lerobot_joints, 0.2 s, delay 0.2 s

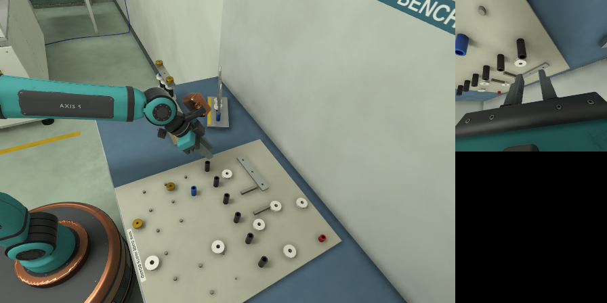R joints 20 -9 114 -17 39 28, 638 -257 100, 50 -38 -78, 61 79 0, 29. Base. Camera 304 -654 701, 48 45 -75, 76 -64 10
{"j1.pos": 20.1, "j2.pos": -8.8, "j3.pos": 113.8, "j4.pos": -17.5, "j5.pos": 38.7, "j6.pos": 27.9, "grip.pos": 27, "forward.pos": 0.0, "left.pos": 0.0, "turn_left.pos": 0.0}

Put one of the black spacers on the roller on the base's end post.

{"j1.pos": 21.1, "j2.pos": -9.0, "j3.pos": 115.0, "j4.pos": -17.3, "j5.pos": 37.7, "j6.pos": 27.2, "grip.pos": 27, "forward.pos": -0.1, "left.pos": -0.2, "turn_left.pos": 0.0}
